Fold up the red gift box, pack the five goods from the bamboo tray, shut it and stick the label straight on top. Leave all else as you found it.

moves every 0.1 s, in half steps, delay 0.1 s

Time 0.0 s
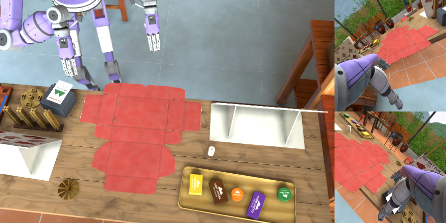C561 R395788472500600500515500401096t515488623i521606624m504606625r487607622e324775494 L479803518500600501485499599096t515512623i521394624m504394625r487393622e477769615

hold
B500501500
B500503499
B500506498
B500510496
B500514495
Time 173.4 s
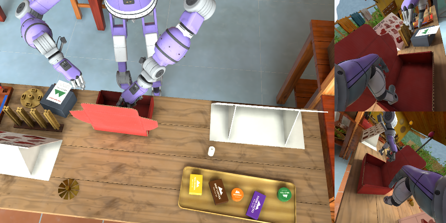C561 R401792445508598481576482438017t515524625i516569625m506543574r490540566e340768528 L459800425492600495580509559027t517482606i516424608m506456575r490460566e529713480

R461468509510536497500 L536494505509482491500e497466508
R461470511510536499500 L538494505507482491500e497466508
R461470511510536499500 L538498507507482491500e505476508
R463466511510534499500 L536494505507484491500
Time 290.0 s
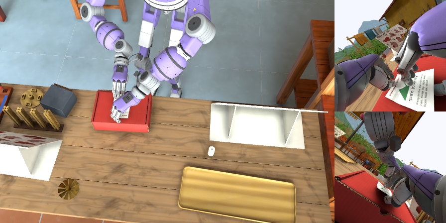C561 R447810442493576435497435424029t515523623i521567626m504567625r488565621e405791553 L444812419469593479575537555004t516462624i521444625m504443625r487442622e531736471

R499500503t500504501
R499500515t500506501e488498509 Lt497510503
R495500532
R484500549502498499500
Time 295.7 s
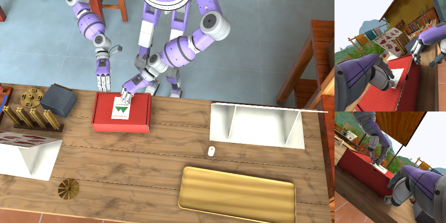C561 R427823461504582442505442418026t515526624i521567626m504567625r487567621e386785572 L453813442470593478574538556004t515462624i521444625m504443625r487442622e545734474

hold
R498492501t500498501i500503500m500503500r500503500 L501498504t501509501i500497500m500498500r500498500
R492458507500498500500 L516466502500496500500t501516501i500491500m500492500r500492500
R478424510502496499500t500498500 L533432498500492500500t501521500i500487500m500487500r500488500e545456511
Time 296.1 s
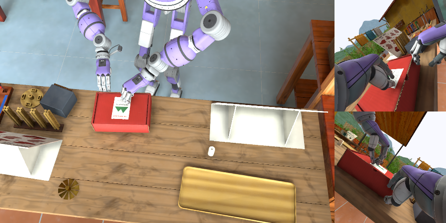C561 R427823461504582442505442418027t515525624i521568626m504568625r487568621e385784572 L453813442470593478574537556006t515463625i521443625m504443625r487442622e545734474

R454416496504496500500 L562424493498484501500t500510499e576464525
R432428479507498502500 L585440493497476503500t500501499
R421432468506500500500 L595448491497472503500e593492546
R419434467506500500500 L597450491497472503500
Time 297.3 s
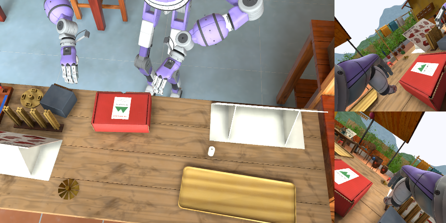C561 R398791453504586450508449414032t515524624i521570626m504570625r487570621e365752567 L490787438477591465549542576032t515476624i521430625m504430625r487430622e580727493

hold
hold
hold
hold
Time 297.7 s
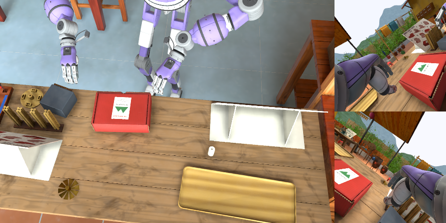C561 R398791453504586450508449414032t515524624i521570626m504570625r487570621e365752567 L490787438477591465549542576032t515476624i521430625m504430625r487430622e580726493

hold
hold
hold
hold
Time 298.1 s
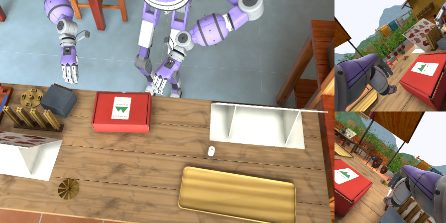C561 R398791453504586450508449414032t515524624i521570626m504570625r487570621e365752567 L490787438477591465549542576032t515476624i521430625m504430625r487430622e580726493

done
